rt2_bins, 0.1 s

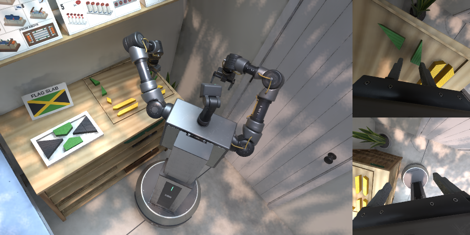R 457 -26 274, 0 0 -100, 0 -100 0, 110. L 475 448 72, 0 0 -100, -29 -96 0, 43. Base. Camera -751 62 1574, 54 5 -84, 35 -92 17

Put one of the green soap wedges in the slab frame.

0 128 128 128 128 128 128 0 130 123 127 128 128 128 132 128 128 128
